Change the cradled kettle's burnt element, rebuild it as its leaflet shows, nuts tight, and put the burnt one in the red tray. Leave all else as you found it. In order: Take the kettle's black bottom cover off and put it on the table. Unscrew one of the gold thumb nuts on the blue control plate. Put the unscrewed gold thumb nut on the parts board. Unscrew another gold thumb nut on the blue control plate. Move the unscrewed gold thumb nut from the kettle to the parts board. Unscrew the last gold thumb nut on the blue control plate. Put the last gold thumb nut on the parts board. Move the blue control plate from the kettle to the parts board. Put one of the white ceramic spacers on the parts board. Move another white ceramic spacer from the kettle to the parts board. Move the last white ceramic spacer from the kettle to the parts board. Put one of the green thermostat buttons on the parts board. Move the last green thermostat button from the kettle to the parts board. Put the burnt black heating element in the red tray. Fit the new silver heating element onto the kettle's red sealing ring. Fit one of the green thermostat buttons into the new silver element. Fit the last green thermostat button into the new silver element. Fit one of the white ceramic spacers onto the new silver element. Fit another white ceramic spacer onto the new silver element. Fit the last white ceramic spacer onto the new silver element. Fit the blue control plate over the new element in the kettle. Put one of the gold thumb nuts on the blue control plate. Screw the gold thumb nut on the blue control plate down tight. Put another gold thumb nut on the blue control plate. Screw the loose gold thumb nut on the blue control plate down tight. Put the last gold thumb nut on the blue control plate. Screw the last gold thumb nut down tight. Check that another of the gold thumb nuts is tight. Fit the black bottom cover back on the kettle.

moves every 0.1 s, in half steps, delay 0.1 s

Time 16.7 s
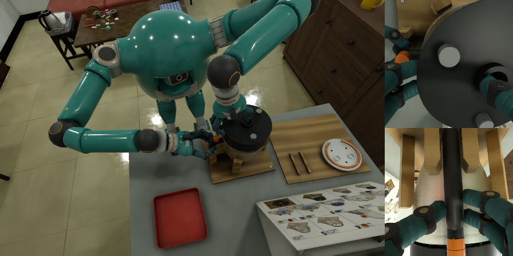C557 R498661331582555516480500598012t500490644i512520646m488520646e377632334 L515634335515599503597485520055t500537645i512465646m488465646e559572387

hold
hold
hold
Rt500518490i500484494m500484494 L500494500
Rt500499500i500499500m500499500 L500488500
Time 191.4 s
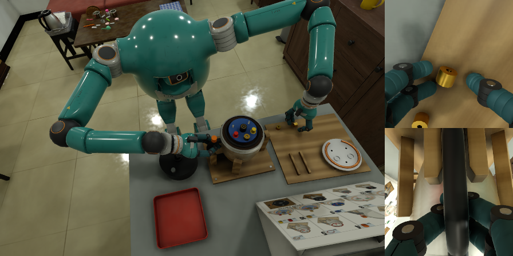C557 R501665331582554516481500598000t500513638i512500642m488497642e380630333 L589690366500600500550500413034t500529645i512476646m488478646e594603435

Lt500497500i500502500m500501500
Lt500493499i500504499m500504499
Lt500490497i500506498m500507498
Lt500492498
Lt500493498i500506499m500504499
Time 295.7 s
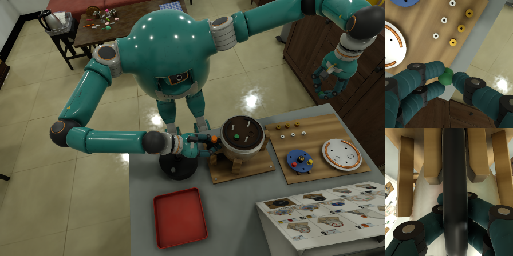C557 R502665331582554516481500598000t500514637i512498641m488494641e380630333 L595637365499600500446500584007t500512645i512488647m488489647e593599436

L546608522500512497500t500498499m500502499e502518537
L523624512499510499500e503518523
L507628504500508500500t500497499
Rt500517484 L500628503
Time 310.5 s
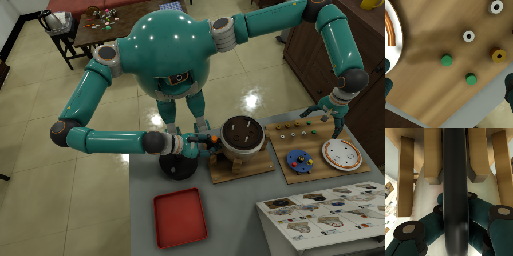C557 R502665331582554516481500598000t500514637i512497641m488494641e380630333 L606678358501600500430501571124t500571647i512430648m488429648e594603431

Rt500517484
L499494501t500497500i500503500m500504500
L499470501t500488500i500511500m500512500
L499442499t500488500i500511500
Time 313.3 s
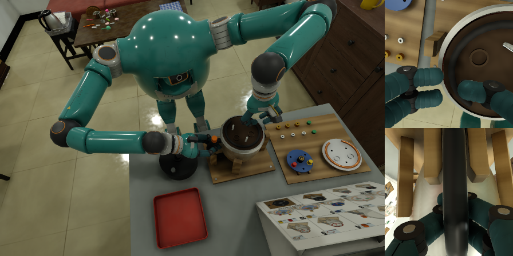C557 R502665331582554516481500598000t500515637i512497641m488494641e380630333 L538642341509600502405509472011t500516628i512488630m488488630e579588397

L499550499
L497532500500500503500i500499501m500499501
L499514501
L500506500
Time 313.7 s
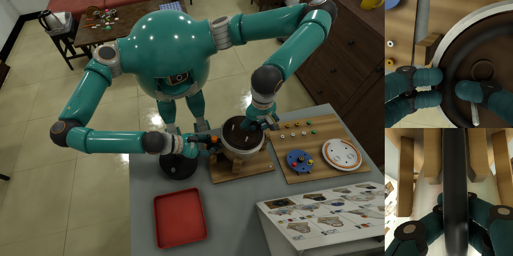C557 R502665331582554516481500598000t500515637i512497641m488494641e380630333 L538650341506600502404507472011t500514629i512486630m488486630e581591398

L500506500500500500500
Lt500496501i500504501m500504501
hold
Lt500496500i500505500m500504501
Lt500501500i500505500m500504501
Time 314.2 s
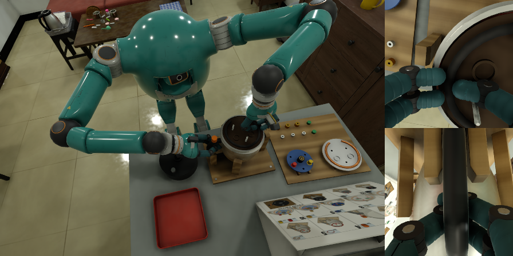C557 R502665331582554516481500598000t500514637i512497641m488494641e380630333 L538650341506600501404506472005t500511629i512490630m488490630e581591398

Li500505500m500499501
Lt500498499i500502499m500502500
Lt500497498i500500499m500501500
Lt500496498i500501499
Rt500516485 Lt500497499
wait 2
L497502500
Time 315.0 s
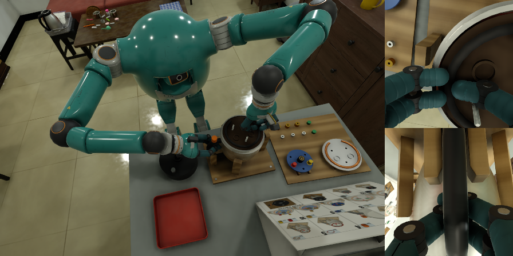C557 R502665331582554516481500598000t500514637i512497641m488494641e380630333 L538650341506600502404507472003t500511629i512492630m488491630e581591398

L499500499
Rt500517485 L499496499
Ri500485491 L499494499499500501500
Rt500517484 L499494499499500504500
L499492501499500507500t500496498i500503499m500503499
Rm500486492 L499492501497500511500m500504498
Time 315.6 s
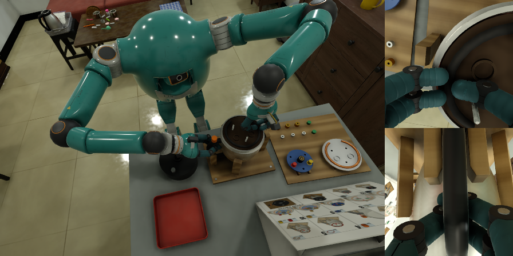C557 R502665331582555516481500598000t500515637i512497640m488494641e380630333 L538650340505600501404505472003t500511629i512492630m488490630e581591398

Rt500516486 L500494500496500513500t500495497i500504498
L500494500496500516500t500494497m500505498
Rm500486491 L499494499496500516500t500493496i500505498
L499492499494500517500m500505497
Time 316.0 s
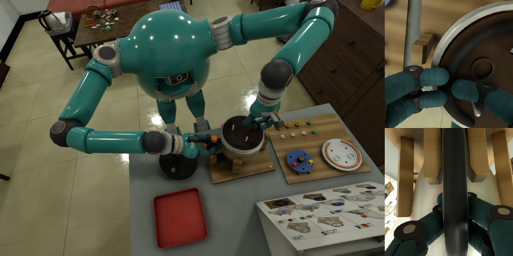C557 R502665331582554516481500598000t500515637i512497640m488494641e380630333 L538648341495600498404495472003t500511630i512492630m488491630e584592402

Rt500517485 L500492500496500518500t500492495m500506497
L500492500496500518500t500491494i500506497
L500492500496498516500
Rt500517484 L499494499497498508500t500490493i500507496m500507496
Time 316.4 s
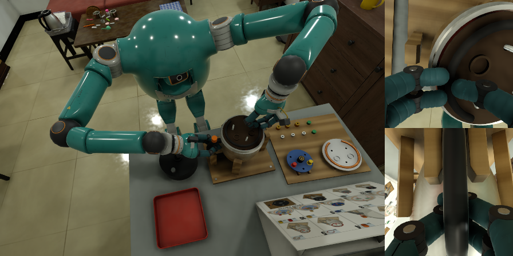C557 R502665331582554516481500598000t500515637i512497641m488494641e380630333 L538647341482598495406482472002t500511631i512492631m488491630e587594407

hold
Lt500489492i500508496m500508496
L497498500500500500500
Lt500488491m500509495
L499492499
Rt500516486 L499486499t500487490i500509495
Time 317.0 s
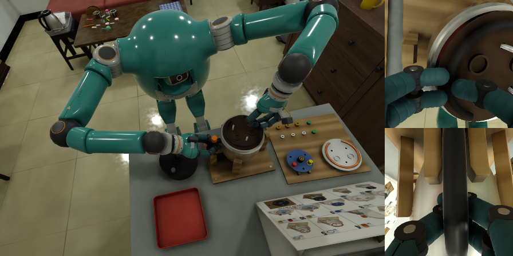C557 R502665331582554516481500598000t500515637i512497640m488494640e380630333 L538646341479597493407478472002t500511631i512492631m488491630e587594409

Rt500516485 L499480499
L499478499t500486489i500510495m500510494
L500474500
L500470500t500485488
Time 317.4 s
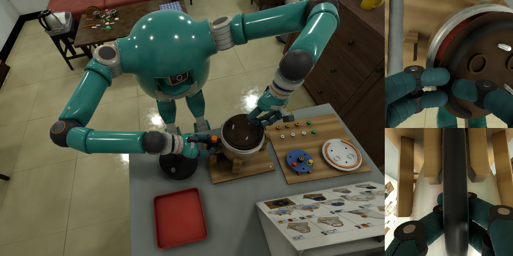C557 R502665331582554516481500598000t500515637i512497640m488494640e380630333 L538643340478597494407478472002t500511631i512493630m488492630e587594409

R496500496 L500472500t500492496i500508496m500507498
R500500497t500514488i500488493m500490494 L499476499t500492496i500508496m500507498
Rt500505497i500496498m500496498 L497484500t500492495m500507497
Rt500499500i500501500m500501500 Lt500490494i500509495m500508496
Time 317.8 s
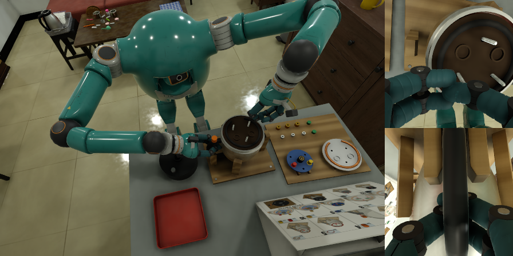C557 R502665331582554516481500598000t500514637i512497641m488494640e380630333 L538636340479597493407477472000t500503626i512498628m488498628e586592409

Rt500498500i500502500m500502500 L500500500i500510494m500509495
Rt500497500i500502500m500503500 Lt500489493
Rt500495501i500503500m500504500 Lt500491494i500508495m500508496
R499500499t500479506i500517504m500516504 Lt500492495i500507496m500507497
Rt500468508i500532505m500525505
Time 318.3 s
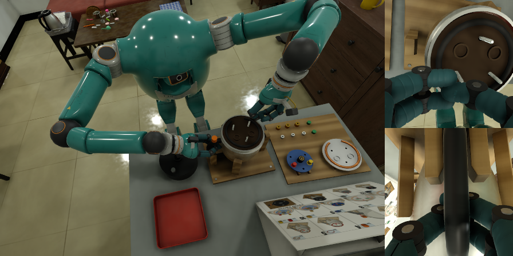C557 R502665331582554516481500598000t500513636i512499641m488495640e380630333 L538636340479597493407478472000t500502626i512499629m488498628e586592409

Rt500458510i500547505m500534507 Lt500492495i500507496
Rt500462510i500542505m500533507 Lt500493496i500506496m500506497
Rt500469508i500523504m500528506 Lt500494496
Rt500486501i500499501m500516502 Lt500494496i500505497m500505497
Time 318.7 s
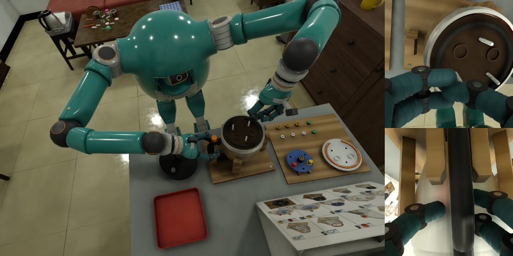C557 R502665331582554516481500598038t500476645i512538646m488524646e380630333 L538636340479597493407478472000t500503627i512498629m488498629e586592408

Rm500507500
Ri500495500m500503500 Lt500493496m500506497
Li500506496
Rm500499500
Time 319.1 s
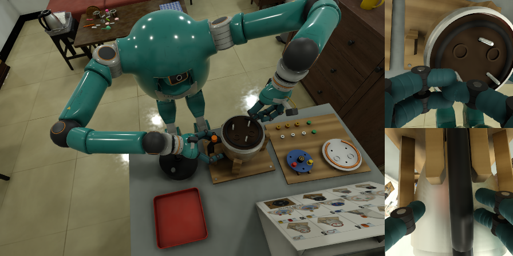C557 R502665331582554516481500598050t500466646i512534647m488534647e380630333 L538636340479597493407478472000t500503628i512498629m488498629e586592409

Lt500494496i500505497m500505497
hold
hold
hold
hold
hold
L503500500
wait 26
R492494500 L501502501501500493500t500495497i500504497m500504498
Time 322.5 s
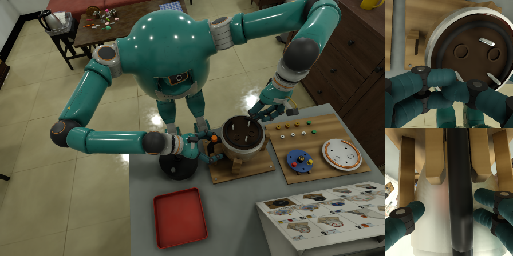C557 R502665331582554516481500598050t500466646i512533647m488533647e380630333 L538636340479597493407478472000t500503628i512498630m488498629e586592409

R483488497 L503502503503500489500t500501499i500499499m500499499e493488493
R468480493 L500506503504500487500t500509501i500491500m500491501
R455472491 L500510503503502486500t500512502i500488501m500488501
R445466490 L499514501503502486500t500511502
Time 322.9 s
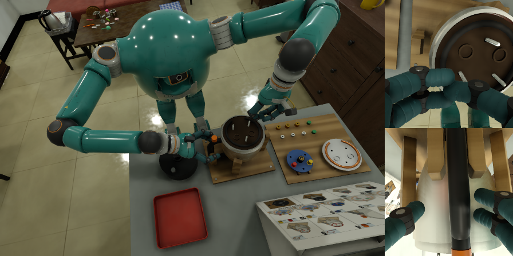C557 R497662330582554516481500598050t500466646i512533647m488533647e374628335 L538637341486599496405486472000t500507628i512494629m488494629e585590406

R435456488500502500500 L500514500504500487500t500506501
R407442485500520500500e409450544 L500516500504500487500
R381430482500538500500e382422571 L497514500503500486500
R373430482500544500500e383422589 L496510501503500486500
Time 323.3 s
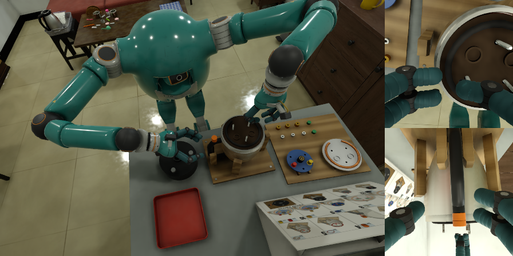C557 R479651326584554507492501600050t500466646i512533647m488533647e355618345 L539640341496600499404496472012t500515629i512486631m488486630e583590403

R376438482501544499500e396434602 L499510501504500487500
R379442482501542499500 L500508500504500487500
R383448483500540500500 L499508499504500487500
R388452483500540500500 L499504499503500492500
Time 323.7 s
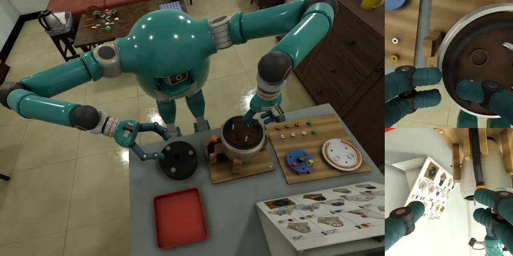C557 R452637322582554479524500597050t500466646i512533647m488533647e335605368 L538642341506600502404506472013t500516629i512486631m488486630e581589399

R393456482500538500500
R397460483501534501500
R403462483501534501500
R407466485500532500500e485482585
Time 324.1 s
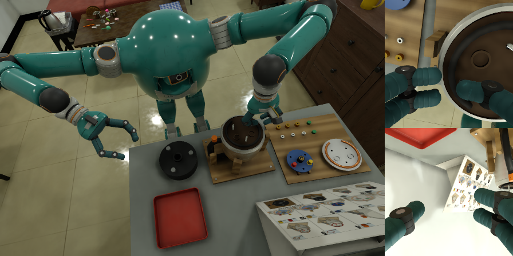C557 R429628317572555458550500586050t500466646i512533647m488533647e327597390 L538643341509600503404509472013t500516629i512486631m488486630e580589398

R412468485500530500500
R418470485500528500500
R422472487500528500500
R427476488500526500500
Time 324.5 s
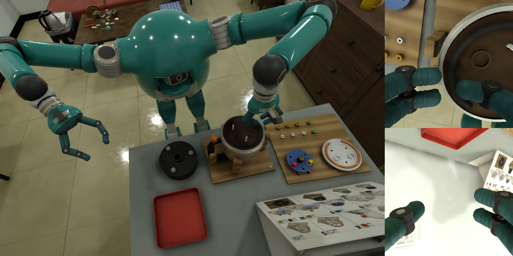C557 R410621314561554443569500573050t500466646i512533647m488533647e325594405 L538643341509600503404509472013t500516629i512486631m488486630e580589398

R434478489500522500500
R460486494500514500500
hold
hold
